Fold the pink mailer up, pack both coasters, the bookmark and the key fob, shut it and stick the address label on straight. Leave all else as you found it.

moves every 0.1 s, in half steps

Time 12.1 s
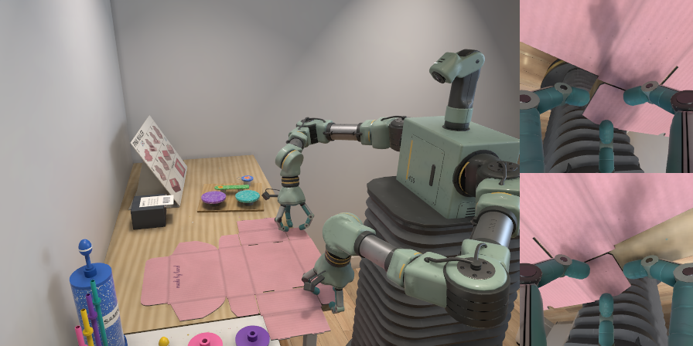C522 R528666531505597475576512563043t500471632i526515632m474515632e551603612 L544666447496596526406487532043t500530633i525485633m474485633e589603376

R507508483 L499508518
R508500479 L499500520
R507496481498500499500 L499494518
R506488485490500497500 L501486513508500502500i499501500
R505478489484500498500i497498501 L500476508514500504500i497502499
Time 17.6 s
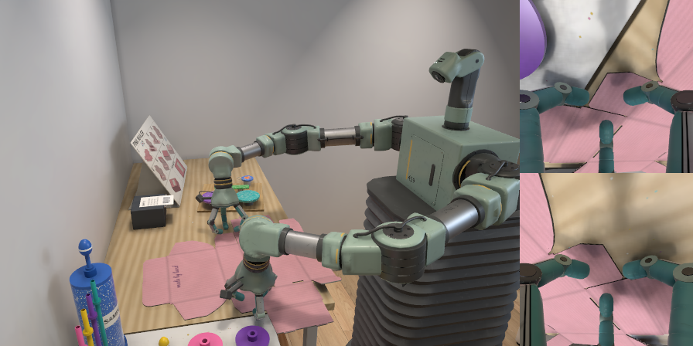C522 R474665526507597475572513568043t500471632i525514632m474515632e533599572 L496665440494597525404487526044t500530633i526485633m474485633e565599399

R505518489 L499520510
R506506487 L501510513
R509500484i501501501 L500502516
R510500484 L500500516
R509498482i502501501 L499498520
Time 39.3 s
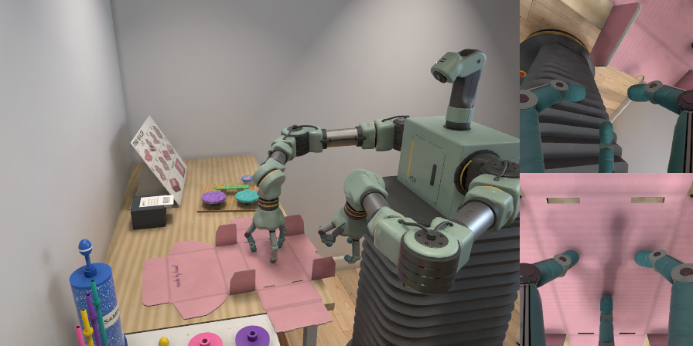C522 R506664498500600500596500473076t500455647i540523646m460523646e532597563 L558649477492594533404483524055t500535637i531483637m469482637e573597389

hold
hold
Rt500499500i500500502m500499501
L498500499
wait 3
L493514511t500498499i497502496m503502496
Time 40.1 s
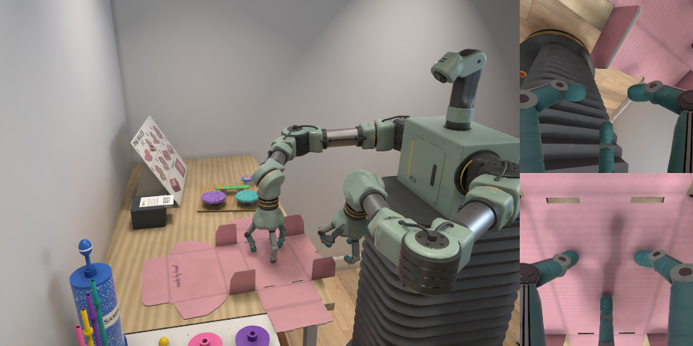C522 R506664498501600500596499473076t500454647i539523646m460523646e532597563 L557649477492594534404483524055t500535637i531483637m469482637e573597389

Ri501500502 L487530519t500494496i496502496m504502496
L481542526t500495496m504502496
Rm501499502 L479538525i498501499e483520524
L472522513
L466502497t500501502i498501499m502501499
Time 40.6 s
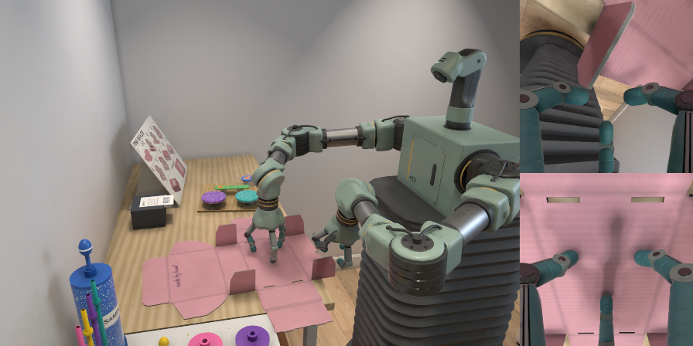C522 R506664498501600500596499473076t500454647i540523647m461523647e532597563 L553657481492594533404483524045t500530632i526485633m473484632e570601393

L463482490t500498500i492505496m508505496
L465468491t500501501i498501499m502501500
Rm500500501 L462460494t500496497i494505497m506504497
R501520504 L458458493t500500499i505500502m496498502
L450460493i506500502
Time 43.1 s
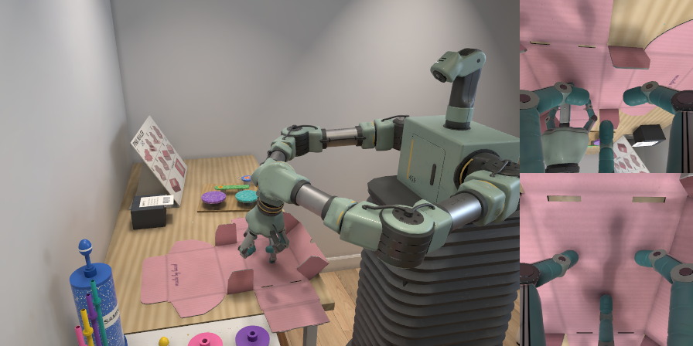C522 R506664498501600500596499473075t500454646i540523646m461522646e532597563 L496638460478593530440512421043t500530632i526485633m474485632e564592400

L404548501520404489500
Rm499505501 L404546503523406490500
L410548505523412492500
L433552503520430495500
L460558502513452499500
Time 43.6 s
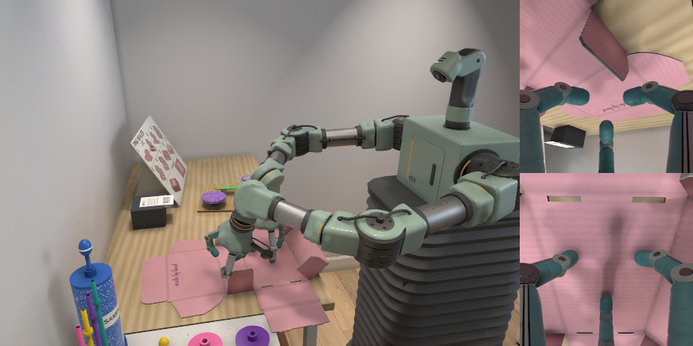C522 R506664498501600500596499473076t500454646i540523646m461522646e532597563 L476649460467591526505530405043t500530632i526485633m474485632e558601413

Rm499506501 L487558501508474502500
L503552503503488503500
L519526505
Ri501500502 L527496509500500500500
L532472511501502498500
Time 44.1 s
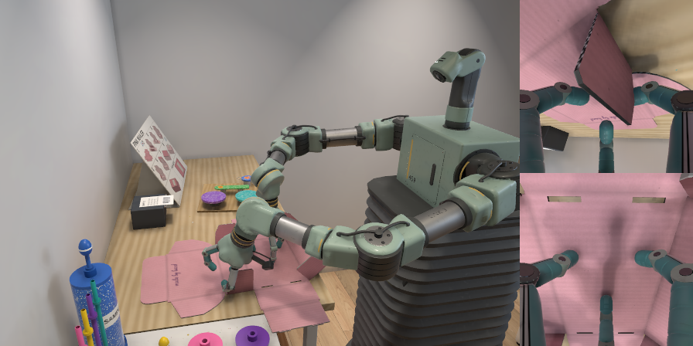C522 R506664498501600500596499472076t500454646i540523646m461523646e532597563 L476658461463589525516533407043t500530632i526485633m474485632e559608412

L532460513502502494500
L538458514
L543458516500502492500t500499500
Ri500498501m498502501 L551462518500502492500
L557468519500506492500
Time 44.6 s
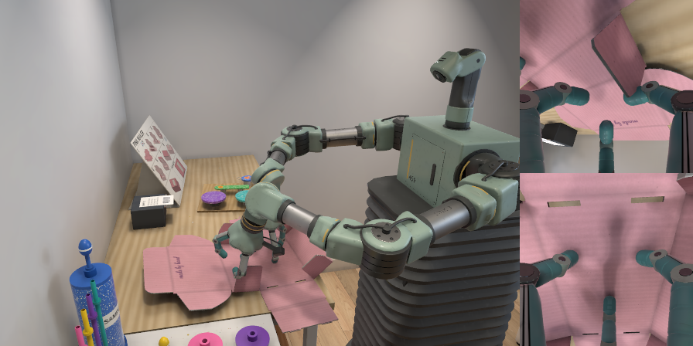C522 R506664498502600500596499473078t500454646i541525647m462528646e532597563 L484649463467590526515533407043t500530633i526485633m474485632e561603408

Rm498500501 L567480522497516495500
Ri499497501m498499501 L574492524494528498500
Rm498498502 L577506523492534500500
Ri499496501m498497502 L577514523492534500500
L571524519494532500500t500503502
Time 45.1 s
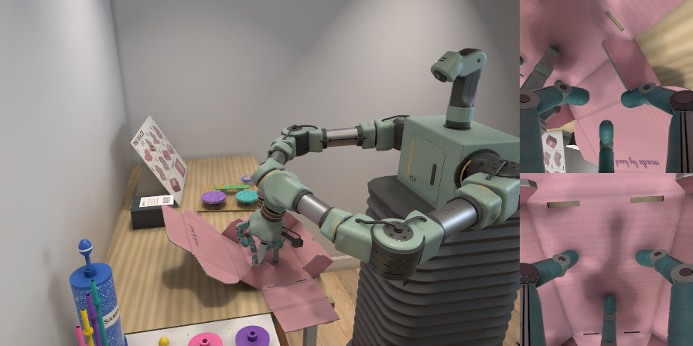C522 R507664498501600500596499473078t500454646i541524647m462528647e532597563 L498645468471592527496528404041t500527630i526485633m474485632e564600402

Rm498496501 L566530516496528499500t500504503
Ri499496501m498495501 L553534510498518499500t500505504
Rm498495501 L543536509t500507505
Ri499497501m497494501 L529536508
Rm497493501 L521532506t500509506
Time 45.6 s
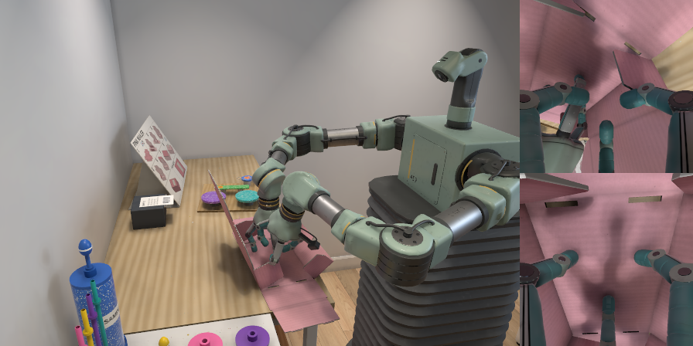C522 R507663498502600500596498473077t500454646i540523647m461526647e532597563 L509647471473592527484523404040t500525630i526485633m474485632e566601399

Rm497493500 Lt500510506
Rm497492500 L502524499t500511506
Lt500511506
Rm498494500 Lt500512506
Rm499495500 Lt500513506
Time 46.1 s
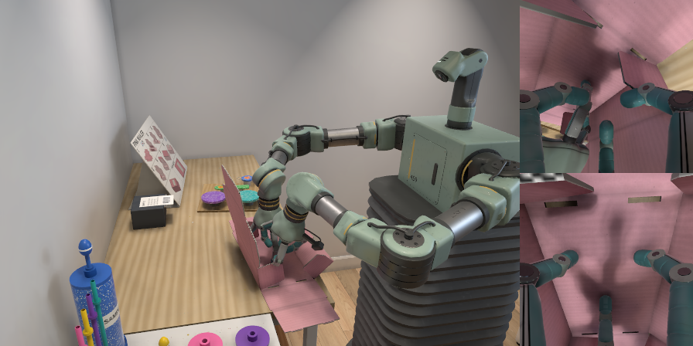C522 R507664498502600500596498473076t500454646i539522647m459522647e532597563 L512649471473593527484523404041t500526631i526485633m474485632e566602398

Ri500498500 Lt500514506
hold
Rm500497500 Lt500514506
Rm500497501 Lt500513506
L503532497507500496500
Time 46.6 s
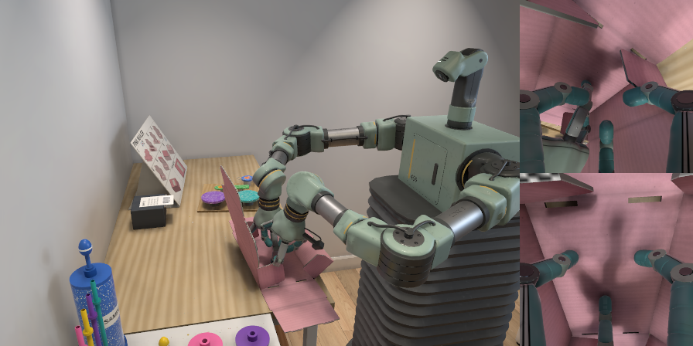C522 R507664498501600500596499473076t500454646i540523646m459522646e532598563 L512648471473593526485523404043t500529632i526485633m474485632e566602398

Rm501497501 L516548496510496494500
Ri499498501 L520554495
L514550495507498496500t500511506
Rm502499501
Rt500500501i500499502m503499501 L506540500
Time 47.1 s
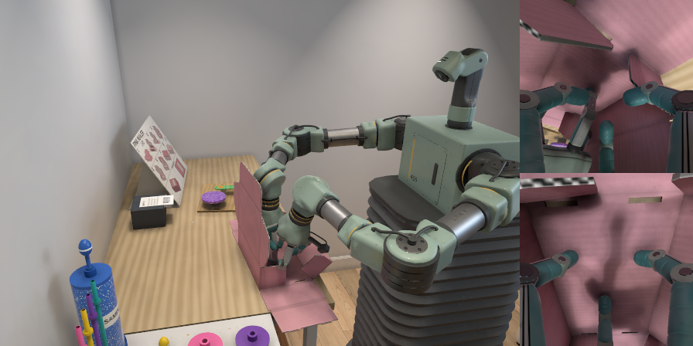C522 R507664498501600500596499473076t500454646i539523646m459521646e532598563 L515651471472593526487523404043t500529632i526485633m474485632e568604397

hold
Rm503500501 Lt500510506
hold
Rt500501500i499498501m504500500
R499502502496498501500t500508493i492495491m510497492 Lt500509506
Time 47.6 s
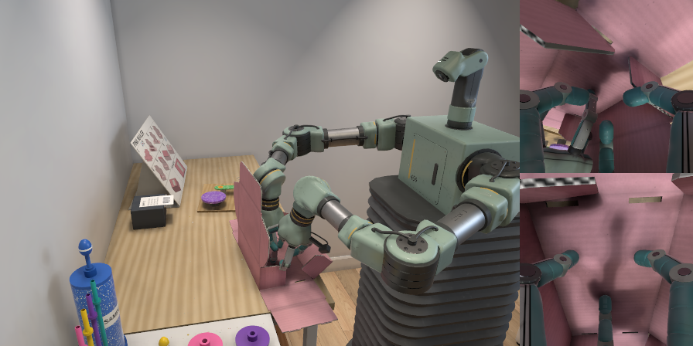C522 R507664498501600500596499473075t500455647i539523647m459521647e532597563 L516651471473593526488523404043t500529631i526485633m474485632e568604397

R505472497488494499500t500512489i489494487m512495488
R510434494476490496500t500512487i489494487m511495487
R516398496467488493500t500510491i491495493m509495492 L499534502
R517392515453488489500i491495498m509495497
R517400538438490483500t500504499i491495499m506497499 Lt500509507
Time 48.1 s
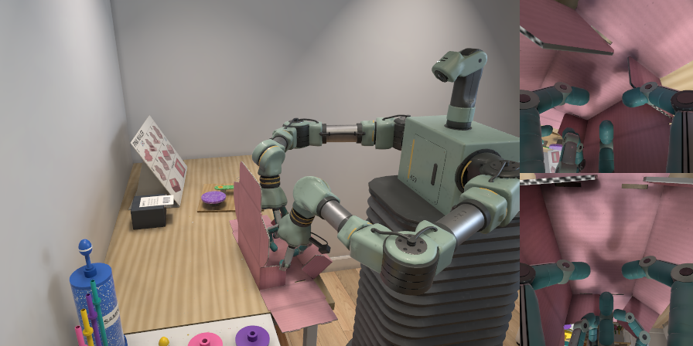C522 R510647498506597477598489481038t500472633i523513633m477513633e533594573 L516651471473593526488523403042t500528631i526485633m474485632e568604397

R516414556429492481500t500503500i495497500m505497500
R516428564422492481500t500505500i497498500m504498500
R520446563422492483500t500507500i498499500m503498500
R524464564422494483500t500506497i494496496m505497496
R527482561424496484500t500511494i485491490m514492490
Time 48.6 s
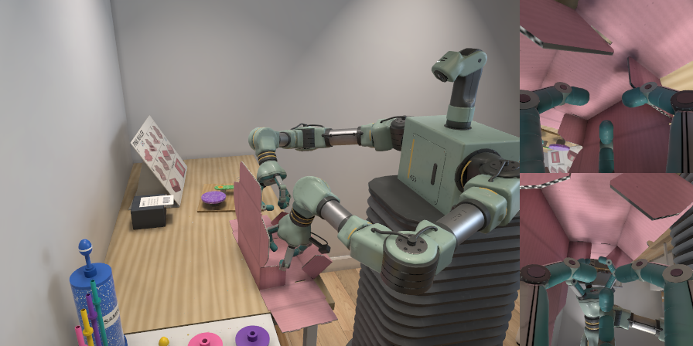C522 R514634509520571433596472498025t500479632i517510632m482510632e545608602 L516651471473593526488523403042t500528631i526485633m474485632e568604396

R528496557427496485500t500501499i497498498m503498498
R524516544442496486500t500504499i495497498m506496498
R515536529461498492500t500495504i509505506m492504506
R509538513
R503526503492500498500 Lt500508507
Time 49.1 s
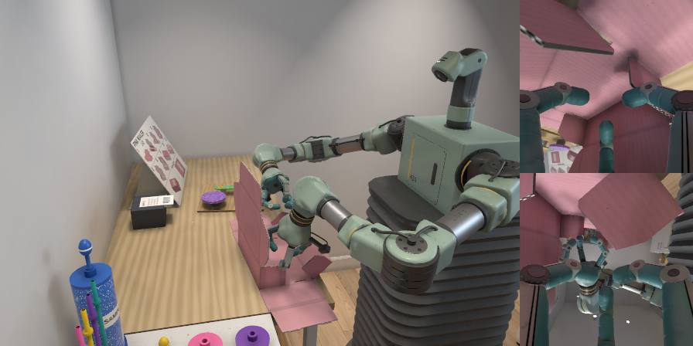C522 R519637518526538411593466512022t500480632i516509632m484509632e559623613 L516651471473593526488523403042t500528631i526485633m474485632e568604396

Ri503502501
hold
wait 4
R497502497
hold
hold
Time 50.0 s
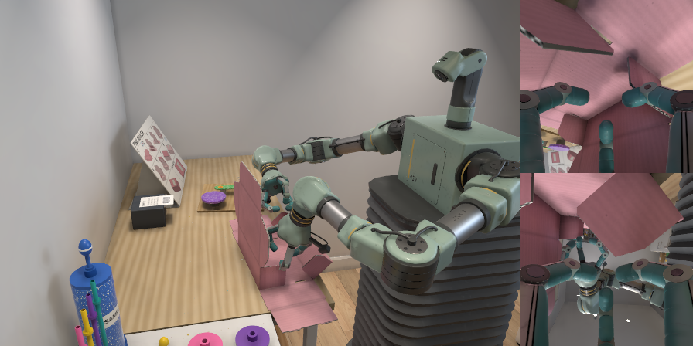C522 R519638517526538411593465512025t500479633i518510633m482510633e559624613 L516651471473593526488523403042t500528631i526485633m474485632e568604396

R499500498
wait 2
R495508497
R489516495
R487522494
R487522494
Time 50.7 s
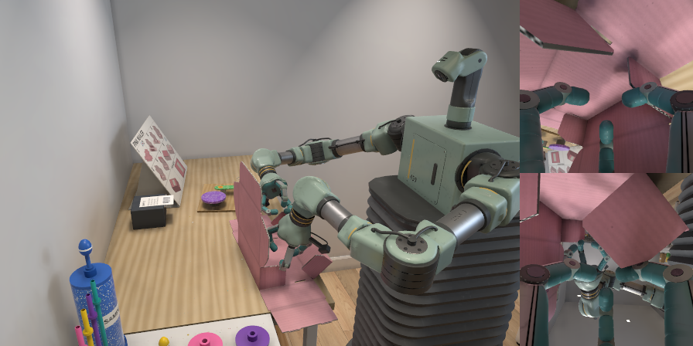C522 R518641516526537411593465513025t500479633i517511633m482510633e558625611 L516651471473593526488523403042t500528631i526485633m474485632e568604396

R485514494
R479508492
R472504490
R468504487
R464506486500500500500i505497502
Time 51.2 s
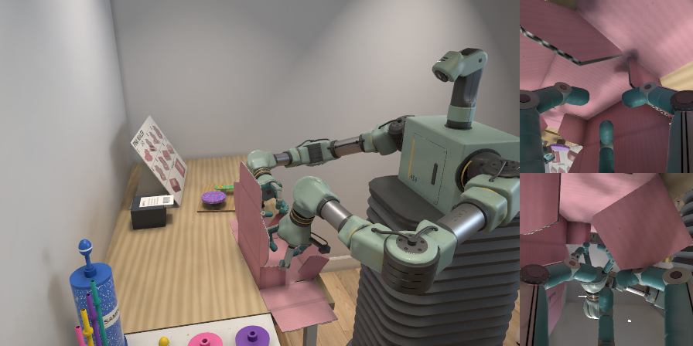C522 R513641515526538411593465513024t500479633i514513631m482510633e556625608 L516651471473593526488523403042t500528631i526485633m474485632e568604396

R462510488501502496500
R460516487502504492500i506497502
R460520487503506490500i507497502
R462524488503506488500
R467528491503506488500i508496502
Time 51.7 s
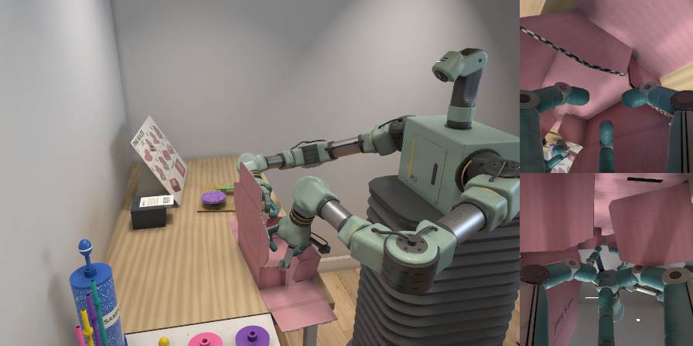C522 R505643512527537411590458509024t500479633i513513632m482510633e550624601 L516651471473593526488523403042t500528631i526485633m474485632e568604396

R473530493503504490500i509496503
R481528495502504492500i510496503
R489524495i512496503
Ri513496503
Ri514497503 Lt500509506
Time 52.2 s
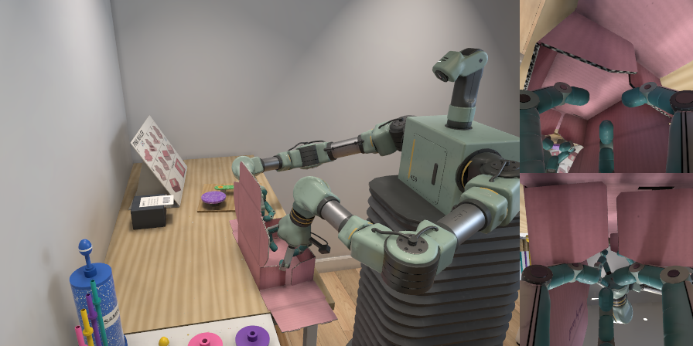C522 R502645511526537411588454507020t500483631i513509631m482510633e548624597 L516651471473593526488523404042t500528631i526485633m474485632e568604397

Rt500496502
Rt500495502i515499503
Rt500494502i515500504
Ri516500504 L499522502t500514509i505497504m495497504
R500520500t500494503 L498498499510500494500t500518511
Rt500494503i516501505 L502474484515496490500t500519511
